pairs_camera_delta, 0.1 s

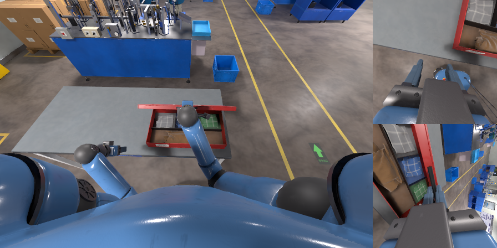R 5 -86 668, 0 -27 96, 2 -96 -27, 10. L -380 141 696, 0 12 99, 100 0 0, 59. Base. Head 0 58. Camera 1671, 0 -53 -85

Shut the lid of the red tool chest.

R: position x=+7 y=+27 z=+13 rotation rx=-0.7 ry=+1.3 rz=-0.5 grip=-3 | L: position x=+3 y=-2 z=+1 rotation rx=-0.1 ry=-0.2 rz=+0.1 | base forward=+0 left=+0 turn_left=+0.0
